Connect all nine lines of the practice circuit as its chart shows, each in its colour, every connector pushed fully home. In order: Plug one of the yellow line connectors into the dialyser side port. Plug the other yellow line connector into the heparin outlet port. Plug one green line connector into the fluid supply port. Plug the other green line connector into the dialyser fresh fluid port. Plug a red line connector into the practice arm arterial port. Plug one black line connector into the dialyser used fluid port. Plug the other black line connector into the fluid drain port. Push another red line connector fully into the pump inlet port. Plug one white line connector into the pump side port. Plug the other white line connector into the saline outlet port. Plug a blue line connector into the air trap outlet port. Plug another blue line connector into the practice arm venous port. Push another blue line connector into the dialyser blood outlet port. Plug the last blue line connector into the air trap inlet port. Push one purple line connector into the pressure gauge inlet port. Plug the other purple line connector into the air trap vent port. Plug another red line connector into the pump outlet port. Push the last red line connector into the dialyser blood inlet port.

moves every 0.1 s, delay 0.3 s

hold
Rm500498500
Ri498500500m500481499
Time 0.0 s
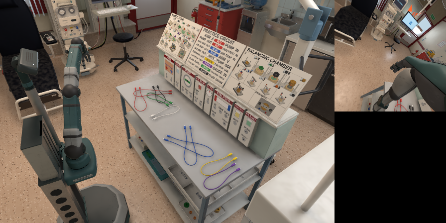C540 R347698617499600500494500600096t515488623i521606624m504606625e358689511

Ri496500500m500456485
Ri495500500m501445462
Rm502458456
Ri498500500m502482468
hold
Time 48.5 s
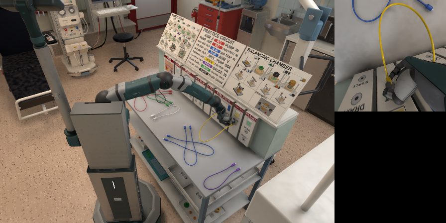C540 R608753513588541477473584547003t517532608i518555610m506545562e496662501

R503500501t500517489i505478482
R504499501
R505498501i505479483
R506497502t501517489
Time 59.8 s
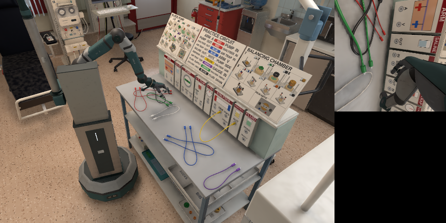C540 R498764600559567455561501580040t515509616i515584617m506543575e421641595

R499521500
R499511501
hold
hold
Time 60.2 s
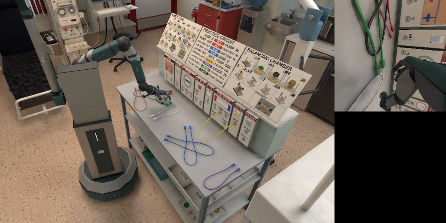C540 R498776599559567455561500579040t515509616i515584617m506543575e427652596

hold
R501507501
R501513502
R501514502
R501512501
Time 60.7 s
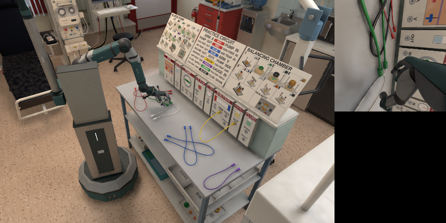C540 R498777600559567455561500579040t515509616i515584617m506543575e428654596

R500510501
R500507501
hold
R500501501
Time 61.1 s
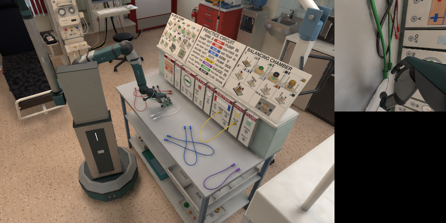C540 R498782600559567455561500579040t515509616i515584617m506543575e429659596

R503500503500499500500
R505500506
R507500509500499500500
R508500510500498500500
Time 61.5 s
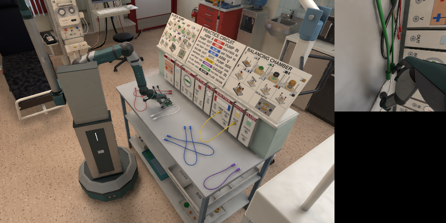C540 R499783600559567455561499579040t515509616i515584617m506543575e430660597

R507500509
R505500507500499500500
R502501505500499500500
hold
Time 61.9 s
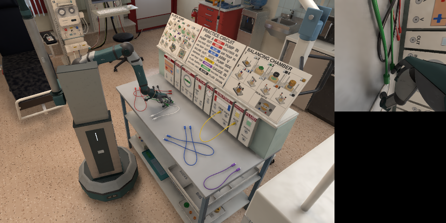C540 R502783604560567456559499581039t515509616i515584617m506543575e430661598

Ri501500499
R500500500
hold
hold
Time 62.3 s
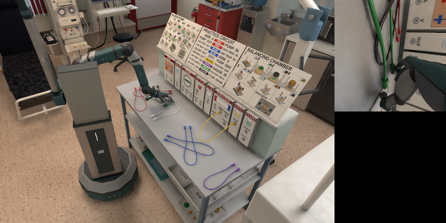C540 R502783606561567457558499581039t515509616i515584617m506543575e430661599

R500500499
hold
Ri500500501
hold
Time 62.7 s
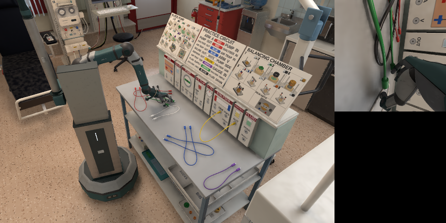C540 R502783606561567457558499581039t515509616i515584616m506543575e430661599

hold
R500496498t502510491i501488491
R499493497t502512491
R497494496500501500500t502510492i501490493
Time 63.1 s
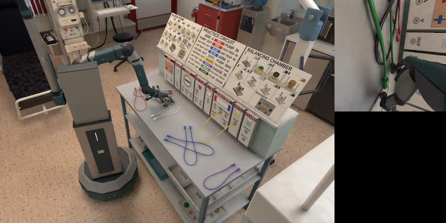C540 R502783606561567457558499581039t515509616i515584616m506543575e430661599

R497497495t501507497i501494498
R498502496t500502499
R499507498t500501500
R499509499t500501500
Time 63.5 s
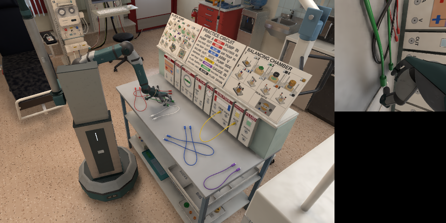C540 R502781604560567456559499581022t517521607i517572608m506543575e429659598

R500508500t500499500i500499500
R500507500t500504499i501495499m500500498
R500506499t500502500i500498500m500500499
Rt501506498i501495498m500500498
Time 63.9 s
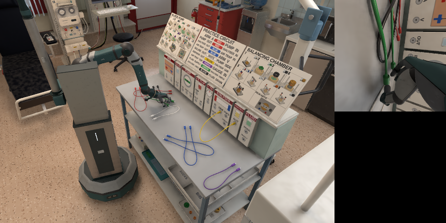C540 R501784604560567456559500581018t517523606i517568607m506543575e430662598

R500501500t500501501i499503501m500500501
hold
Rt500498501
Rt501504500i501495500
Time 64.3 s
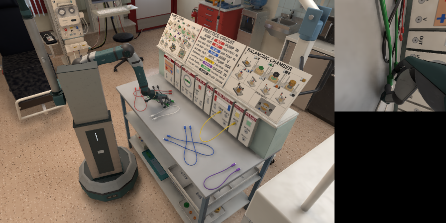C540 R501786603560567456559500580012t517527605i518564606m506543573e430663598

R500499500t501505500i501495500
R500498500i501495500
Ri500495500
Ri500495500
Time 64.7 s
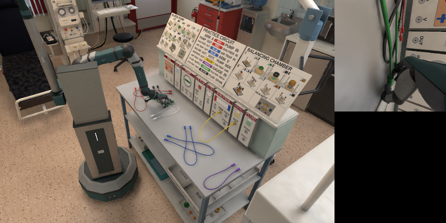C540 R501786603560567456559500580012t517528607i518565608m506543574e430663598

Rt500499500i500499500
Rt500505496i501494496m500500499
Rt501513493i503488492m500500497
Rt502518490i504483489
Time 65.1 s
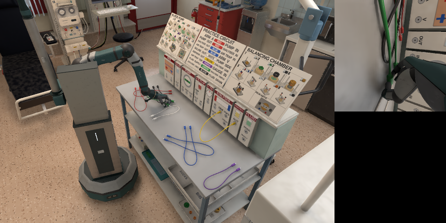C540 R501786604560567456559500581007t518530607i518561609m506543574e430663598

Rm500500497
Rt502517492i503483491m500500497
Rt501513494i503487494m500500497
Rt500509495i502491496m500500497
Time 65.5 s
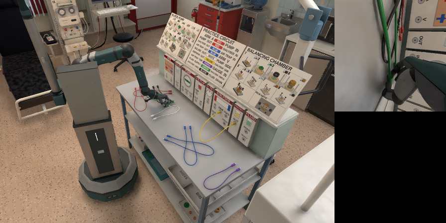C540 R501786603560567456559500580005t518532606i518560607m506543572e430663598

Rm500500497
Rt500508496m500500497
Rm500500497
hold
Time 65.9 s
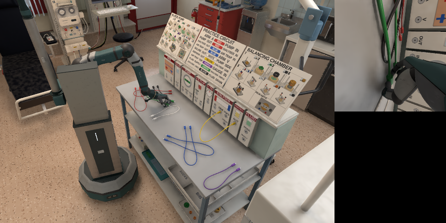C540 R501786604560567456559500580005t519532606i520560608m506543568e430663598

Rm500501498
hold
hold
R500501500t500506497i500494497
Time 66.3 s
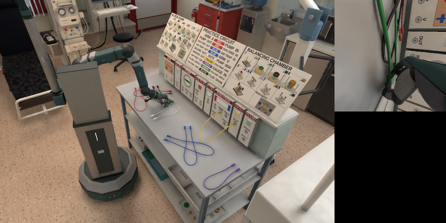C540 R501786604560567456559500581005t519532607i519560608m506544564e430663598

R500501501t500501499i500498499
Rt500498500i500501500
Rt500496500i500503500
Rt500493500i500508500m500499502
Rt499492501i499509500m500499505
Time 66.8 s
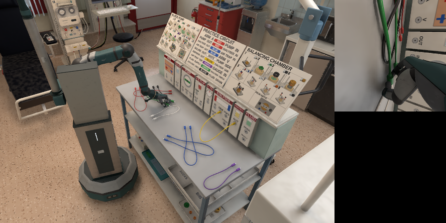C540 R501786604560567456559500581006t518532607i518560608m506544564e430663598

Rt499492501i499506500m500500506
Rt498495500m500500506
Rt499498499m500500506
Rt500503499i500499500
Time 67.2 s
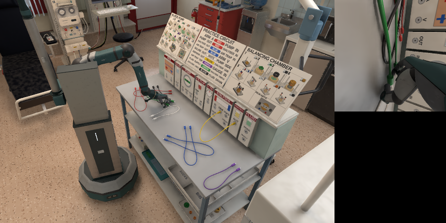C540 R501786604560567456559500581020t517522607i517569608m506544569e430663598

Rt500505500i500495500m500500503
hold
R500500501t501504500i501495500
Rt501503500i501495500
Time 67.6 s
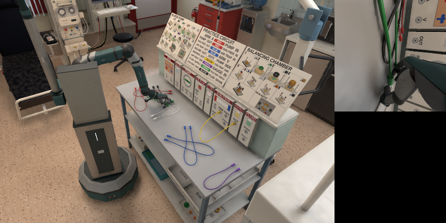C540 R501786604560567456559500581016t517524607i517567608m506543574e430663598

Rt501503500i501495500
Rt500503500i500495500
Rt500503500i500495500
Rt500504500i500495500
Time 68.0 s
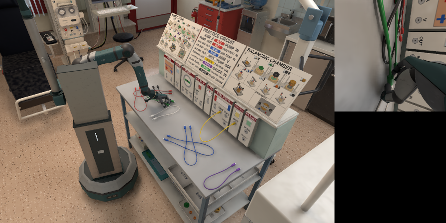C540 R501786604560567456559499581009t518528607i518561608m506543574e430663598

Rt500503498i501496497m500500499
Rt501511494i502490493m500500497
Rt502518490i504484488
Rt502518490i504482488m500500497
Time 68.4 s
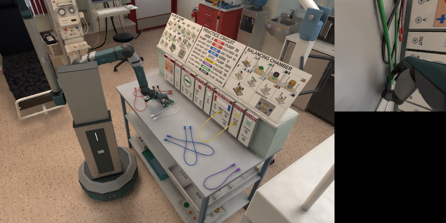C540 R501786604560567456559499581006t517530607i518558609m506543574e430663598

Rt501513493i503485491m500500497
Rt500509495i502489494m500500497
Rt500506496i502491495m500500497
Ri501491495m500500497
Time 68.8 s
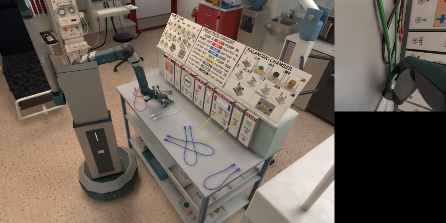C540 R501786604560567456559499581005t518532607i519559608m507543570e430663598

Rm500500497
hold
Rm500500497
hold
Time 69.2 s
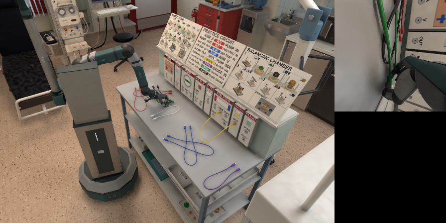C540 R501786604560567456559500581005t518532607i518559608m507544567e430663598

hold
Rm500501499
R500499500500500499500
R499496501500500498500
R499492501501500496500
R499488501501500493500
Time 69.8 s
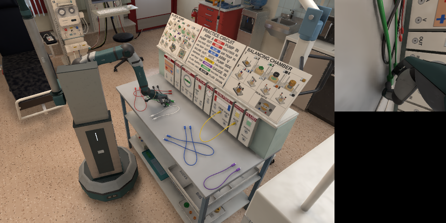C540 R501786604560567456559499581005t518532607i518559608m507544563e430663598

R498484501501500490500
R498480502501499488500
R498477503500499486500t499507496i502490494
R498474503499498484500t500509495i503488493
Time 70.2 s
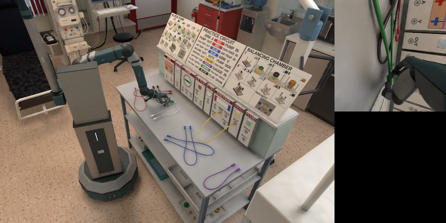C540 R501780605568560458558491581005t518532607i518559608m507544563e430662599

R497472503498498482500t500511493i503486491
R497472503497498482500t500512493i503485490
R496473504495498482500t500514492i501483489
R495473504493498482500t501516490i503481487
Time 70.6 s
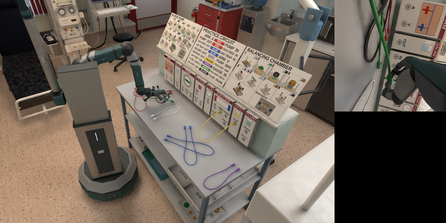C540 R500769606580545459553480582005t518532606i520559608m507544563e429661600

R494474504492498482500
R494474503492499482500
R494471503490500483500t501515491
R494467504489500484500
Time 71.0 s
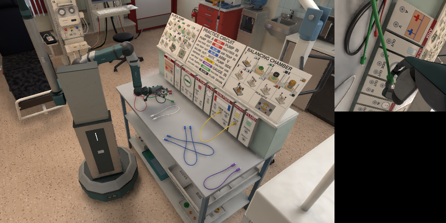C540 R498755608590516460543475586004t518533606i519559608m507544563e429661601

R493463505489501484500
R492461505488501485500
R491458506487502486500
R491453508487502487500
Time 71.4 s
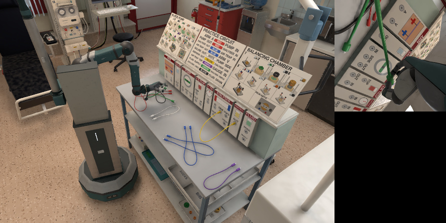C540 R496742609591492459538478590004t518532606i519559608m507544563e428659603

R492450509487502488500
R493449509487503489500
R492449509488503489500
R490449508489503489500
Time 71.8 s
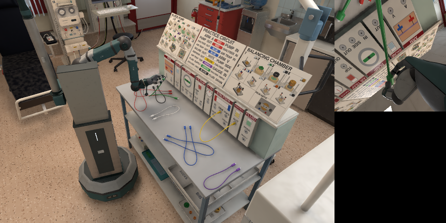C540 R492721613586468460538488592005t518532606i519559608m507544563e424649604

R490448508490503489500
R491447508490504489500
R493447508491504490500
R493448508492503491500
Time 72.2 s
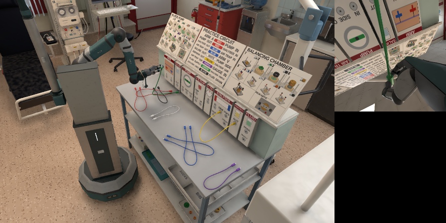C540 R488699616578449464541497591005t519532606i519559608m507544563e415635605

R494448507494503491500
R495449505494503492500
R497448502495504494500
R498447500496503495500
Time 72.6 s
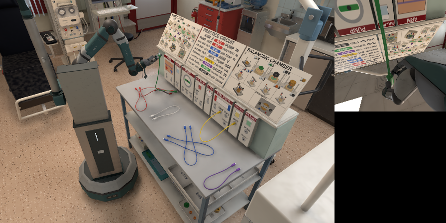C540 R484673620567433467546502589005t519532606i519559608m507544563e404623603

R499446497497503496500
R500446494498503497500
R499447492499503498500
R498447490499502499500
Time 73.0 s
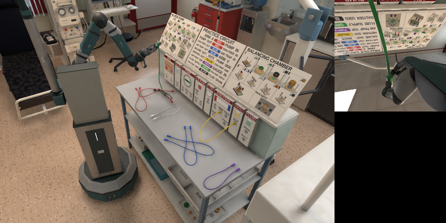C540 R483653620561427468550504586005t519532606i519559608m507544563e389612599

R498449490500502500500
R499452490500502500500
R500460491
R502470493500501500500t499512493i502484489m500501499
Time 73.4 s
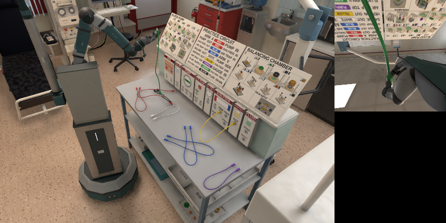C540 R483630616558426466554504584005t519532606i519559608m507544563e373604593

R502479494500501500500t499507496i502488493m500501498
R501486496t499504497i501490494
R500491498t499504497
R500496499500500500500m500500501
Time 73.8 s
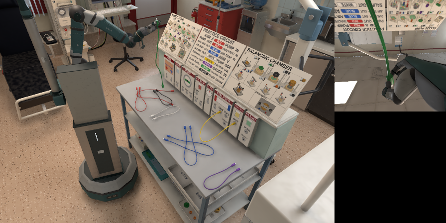C540 R483616612557426465556504583005t518533606i521559608m507545562e364602590

hold
hold
hold
hold
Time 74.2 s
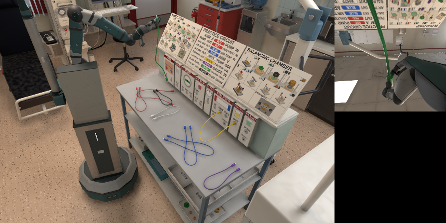C540 R483614612557426465556504583005t518532606i519559608m507545562e363602589

hold
hold
hold
hold
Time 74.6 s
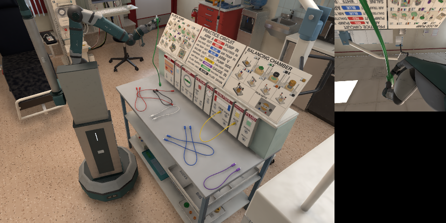C540 R483614612557426465556504583005t518532606i519559608m507545562e363602589

hold
hold
hold
hold
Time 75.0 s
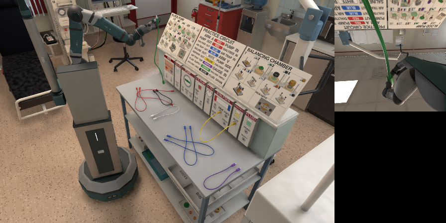C540 R483614612557426465556504583005t518532606i519559608m507545562e363602589

hold
hold
hold
hold
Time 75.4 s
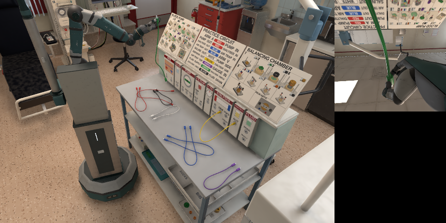C540 R483614612557426465556504583005t518532606i519559608m507545562e363602589

hold
hold
hold
hold
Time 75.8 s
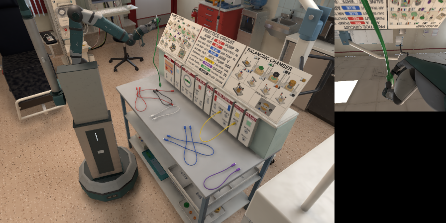C540 R483614612557426465556504583005t518532606i519559608m507545562e363602589

hold
hold
hold
hold
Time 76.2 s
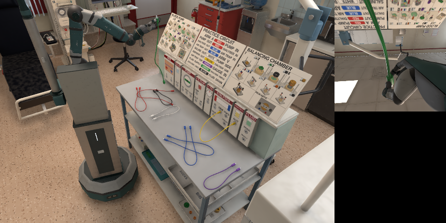C540 R483614612557426465556504583005t518532606i519559608m507545562e363602589

hold
hold
hold
hold
